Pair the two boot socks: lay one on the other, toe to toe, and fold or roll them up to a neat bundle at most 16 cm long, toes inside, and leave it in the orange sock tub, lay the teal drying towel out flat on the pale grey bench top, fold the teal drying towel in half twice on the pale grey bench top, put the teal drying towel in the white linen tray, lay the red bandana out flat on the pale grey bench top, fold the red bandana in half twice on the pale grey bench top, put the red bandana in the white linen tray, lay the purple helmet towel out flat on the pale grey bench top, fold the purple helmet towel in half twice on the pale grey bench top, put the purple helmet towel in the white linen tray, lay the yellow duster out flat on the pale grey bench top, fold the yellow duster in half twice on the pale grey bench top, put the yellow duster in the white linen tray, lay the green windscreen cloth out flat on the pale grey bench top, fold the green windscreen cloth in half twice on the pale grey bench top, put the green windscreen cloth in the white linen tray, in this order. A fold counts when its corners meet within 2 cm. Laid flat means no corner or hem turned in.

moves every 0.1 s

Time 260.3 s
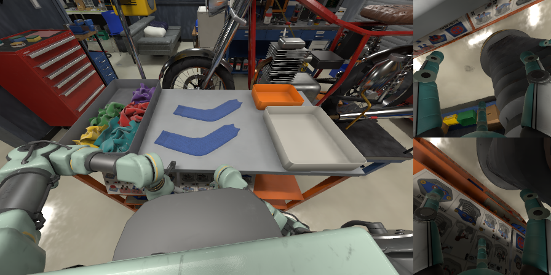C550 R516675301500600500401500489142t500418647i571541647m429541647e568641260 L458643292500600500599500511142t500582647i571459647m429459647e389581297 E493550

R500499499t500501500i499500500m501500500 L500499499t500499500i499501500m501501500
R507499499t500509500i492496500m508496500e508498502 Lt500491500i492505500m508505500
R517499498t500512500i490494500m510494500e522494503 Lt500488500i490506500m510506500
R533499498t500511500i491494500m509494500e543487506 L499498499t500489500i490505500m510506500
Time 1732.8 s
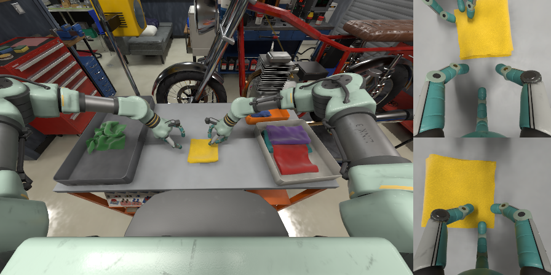C552 R506645357455589499543522587037t500474647i523513646m477513647e580554321 L463635348547588503532486406056t500537647i531482647m469482647e388546308 E500552

R500496499
R501492499
R502487499
R504484499
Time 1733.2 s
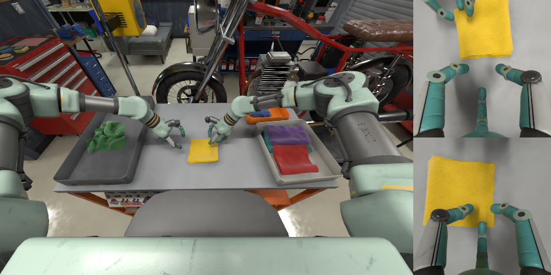C552 R506643357455589499543522588037t500474647i523513646m477513647e580553321 L463635348547588503532486406056t500537647i531482647m469482647e388546308 E500552

R506483498
R508483498
R510484498
R511485497
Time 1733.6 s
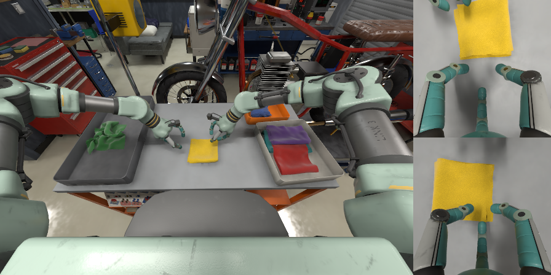C552 R508638357455589499543522587037t500474647i523513646m477513647e583549320 L463635348547588503532486406056t500537647i531482647m469482647e388546308 E500552

R511488497
R509491497e505495498
R506494497
hold
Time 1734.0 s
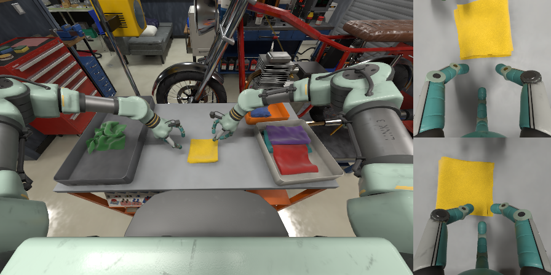C552 R511635356455589499543522588037t500474647i523513646m477513647e585547319 L463635348547588503532486406056t500537647i531482647m469482647e388546308 E500552

hold
hold
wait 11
R507498494502497501500t500493500i506503500m494503500 L507498498500501503500
R515496488504493503500t500485500i513508500m487508500 L514498497501503506500e517497512
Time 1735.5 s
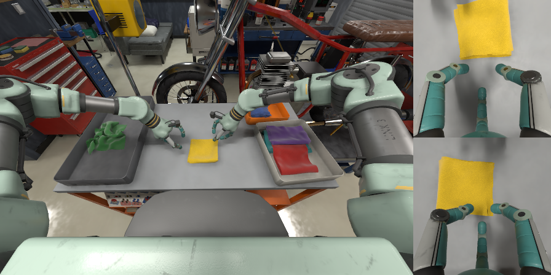C552 R511635356455589499543522588037t500474647i523513646m477513647e586546319 L463635348547588503532486406056t500537647i531482647m469482647e389546308 E500552

R526494480507487505500t500478500i519511500m480511500 L524497496501504509500e527494518
R533492474509483507500t500480500i518510500m482510500 L530497495501505512500e536491522
R535491470510481508500i512507500 L533497496501506514500e543490524
R533492469510480508500 L533497496502506515500e547491524
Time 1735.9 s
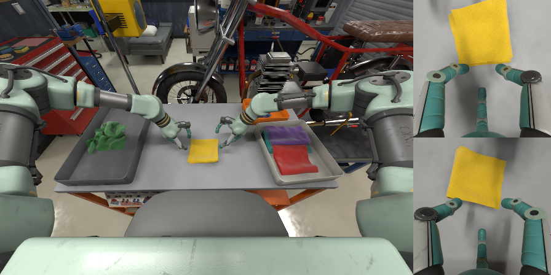C552 R519634350450587500529517594081t500451647i542524647m458524647e599548312 L470635347538593502529490405056t500537647i531482647m469482647e399543314 E500552

R528495468511480507500 L530498497502506515500e546492521
R522498468511480507500m499501500 L526498497502505514500
R516499467513480506500 L522499498501504511500
R513501466513480505500 L519500497500503508500
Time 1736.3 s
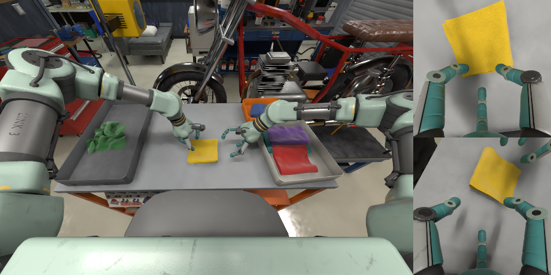C552 R528633339443582498503505600089t500448647i545526647m455526647e612553302 L479635347521598502523497403056t500537647i531482647m469482647e413540320 E500552

R511500464514480505500 L518501497500502506500
R509500464514481505500 L517502497500502506500
R509501464515481505500 L516504497500502506500
R509501464515481504500 L515505497500502505500
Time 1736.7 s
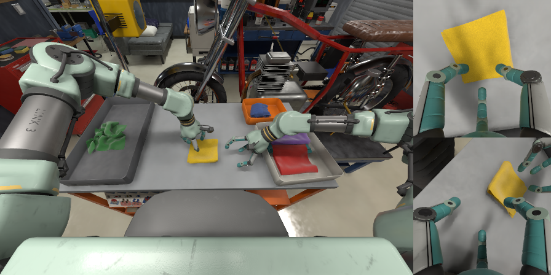C552 R531633328439579498482488598089t500447647i545526647m455526647e620557294 L485636346514599501521498402056t500537647i531482647m469482647e422538323 E500552

R509500465515481504500 L514505498500501505500
R508499466515481504500 L512505499500501505500
R507500468515481504500 L510505499500501505500
R506501469515481504500 L508505499500502505500
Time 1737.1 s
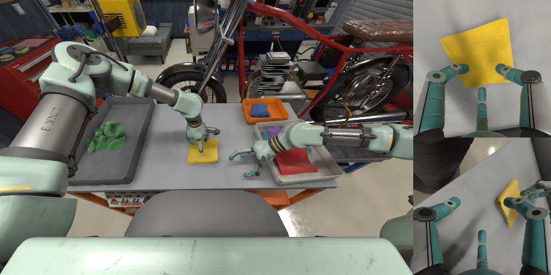C552 R534634317436577498463471588089t500447647i545526647m455526647e627560285 L489638346508600500520499402056t500537647i531482647m469482647e430539325 E500552

R504501472515482504500 L506505498500502505500
R503501473516483505500 L505505499
R501500475518485505500 L503504498
R500500476519486505500 L502504498500501502500
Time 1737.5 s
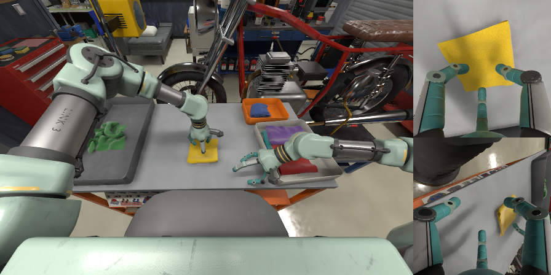C552 R536634309432573499449454572089t500447647i545526647m455526647e631563277 L491640346503600500518500402056t500537647i531482647m469482647e435540325 E500552

R498500477520487505500 L502503498
R496500478520487506500 L502503499e504509501
R495500479520487506500e506505484 L501504499e501513501
R493500480520487506500 L501504499500500501500e498515501
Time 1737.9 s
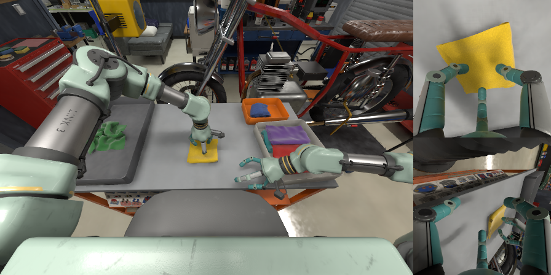C552 R535634303428569504443438554089t500447647i545526647m455526647e634565270 L492641346502600500517500402056t500537647i531482647m469482647e437542326 E500552

R492500481520487505500 L500504499
R490500482520487505500 L501503499501500501500
R489501483520488505500 L500504499501501501500
R489500485519488506500 L501504498
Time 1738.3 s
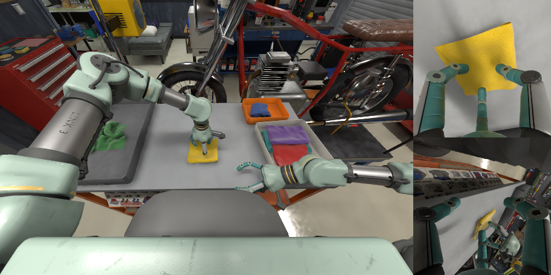C552 R533634298423564508441425530089t500447647i545526647m455526647e635567266 L492642346501600500517500402056t500537647i531482647m469482647e437544326 E500552

R490500488517490505500 L500503498500501501500
R491500491513492504500 L499502499
R493499494508495502500 L499501499
hold
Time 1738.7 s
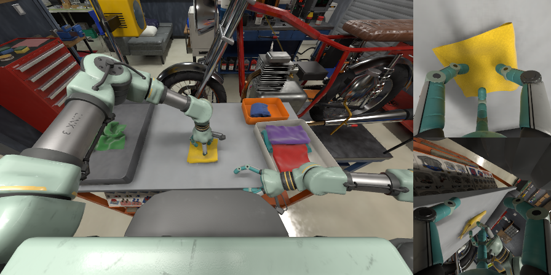C552 R530635295419558511443418509089t500447647i545526647m455526647e635569265 L493644346500600500516500401056t500537647i531482647m469482647e437545326 E500552

hold
hold
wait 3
R496499499 L498498499
hold
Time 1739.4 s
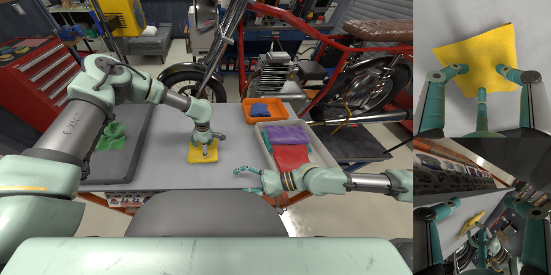C552 R530635294419557510443418507089t500447647i545526647m455526647e635569265 L493644346500600500516500401056t500537647i531482647m469482647e438545326 E500552

hold
hold
R498499498
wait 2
L499503499
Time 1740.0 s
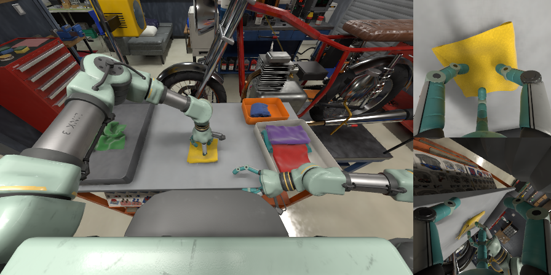C552 R529635294419557510443418507089t500447647i545526647m455526647e635570265 L492644346500600500516500401056t500537647i531482647m469482647e437545326 E500552

L498507499
L498511499
L498511499
L499508499
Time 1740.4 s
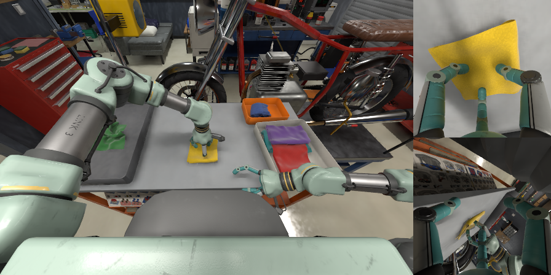C552 R529635294419557510443418507089t500447647i545526647m455526647e635570265 L492647346500600500516500401056t500537647i531482647m469482647e438547326 E500552

hold
hold
hold
L499500499500504500500
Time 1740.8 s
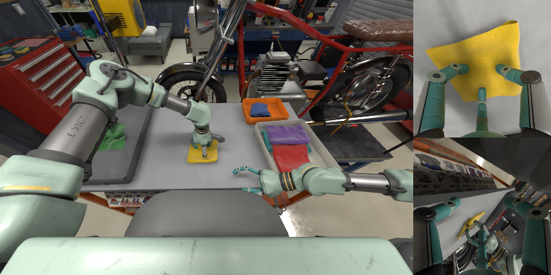C552 R529635294419557510443418507089t500447647i545526647m455526647e635570265 L492648346500600500516500401056t500536647i531482647m469482647e438548326 E500552

L499500498500508500500
L499500498500514500500
L499500498500518500500
L498500498500521500500t500499500
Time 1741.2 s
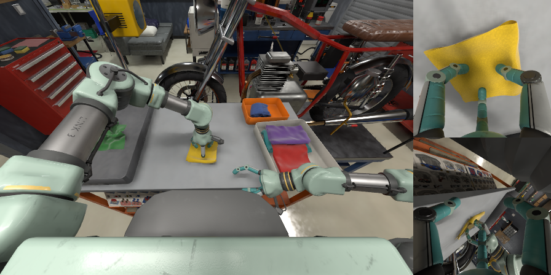C552 R529635294419557510443418507089t500447647i545526647m455526647e635570265 L492648346500600500504500400056t500536647i531482646m469482646e437549326 E500552

L498500498500522500500
L498500498500523500500
L499500497500523500500
L499500497500523499500
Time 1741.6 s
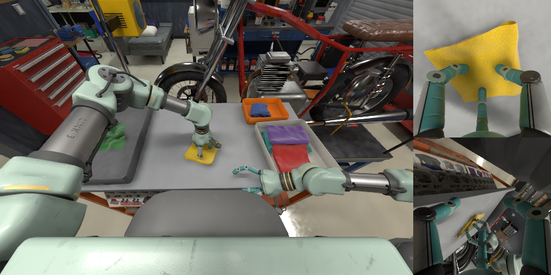C552 R529635294419557510443418507089t500447647i545526647m455526647e635570265 L492648346499600500477500403056t500535647i531482646m469482646e436551326 E500552

L499499497500523499500
L498500497500523500500i501499500
L498500496500523500500t500501499
L498500495500523500500
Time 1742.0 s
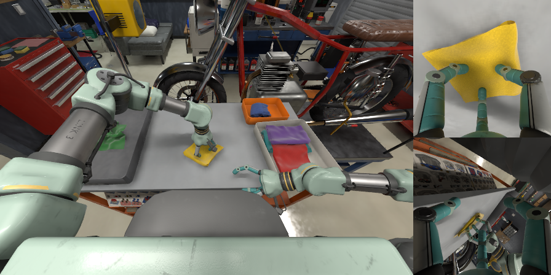C552 R529635294419557510443418507089t500447647i545526647m455526647e635570265 L492648345500600500453500412056t500536646i531481646m469482646e435553326 E500552

L498500495500523500500t500501500i500501500
L499500495500523500500i500501500
L499499495500523500500t500498500i496503499m505502499
L499500495500523500500t500492498i489506497m511506497
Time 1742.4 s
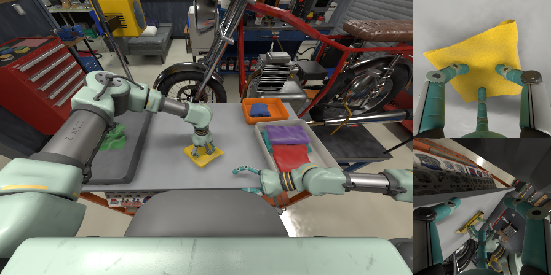C552 R529635294419557510443418507089t500447647i545526647m455526647e635570265 L492648344500600501432500427053t500535646i530483646m470483646e433554326 E500552

L499500494500523500500t500489497i486508495m515508495
L499499494500523500500t500492499i491505498m509505498
L499498493500523499500t500497500i497502500m503502500
L499498493500522499500t500500501i501499502m499499502
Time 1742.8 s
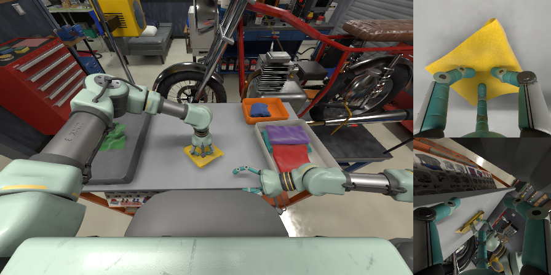C552 R529635294419557510443418507089t500447647i545526647m455526647e635570265 L492648342500600500415500447032t500526645i520489644m481489644e432556326 E500552

L499499493500522500500i502499502m498499502
L499499493500522500500t500501501
L499498493500523500500i502499501m498499501
L499498493500522500500t500501501
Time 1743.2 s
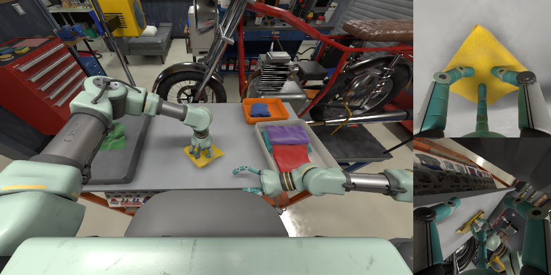C552 R529635294419557510443418507089t500447647i545526647m455526647e635570265 L493648340500600500405501470035t500527645i522487645m479488645e431557326 E500552

L498498493500521500500
L498499494500515500500i501499501m499499501
hold
hold
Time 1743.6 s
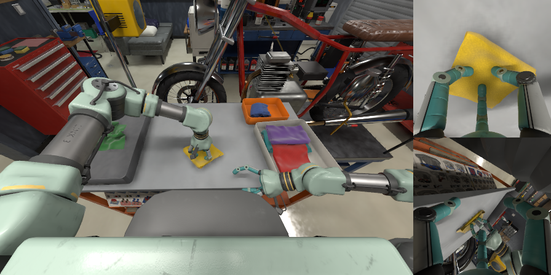C552 R529635294419557510443418507089t500447647i545526647m455526647e635570265 L492648339500600500401500485038t500528646i523487646m478487646e430558326 E500552

L499499499500501500500
hold
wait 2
L500499496500507500500
L500499493500514500500
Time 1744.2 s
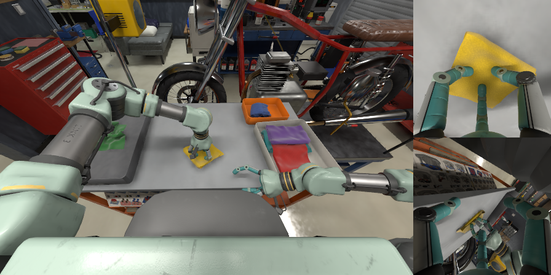C552 R529635294419557510443418507089t500447647i545526647m455526647e635570265 L492648339500600500401500487038t500528646i523486646m478487646e430558326 E500552

L500499490500520500500
L499499490500522500500
L499499490500522500500i501500500
L499499490500522500500
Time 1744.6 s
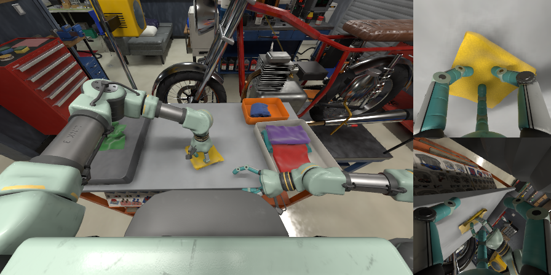C552 R529635294419557510443418507089t500447647i545526647m455526647e635570265 L493648336500600500401500510038t500528646i523486646m478487646e429559325 E500552

L499499489500522500500
L499499488500523500500
L499499488500523500500
L498499488500523500500
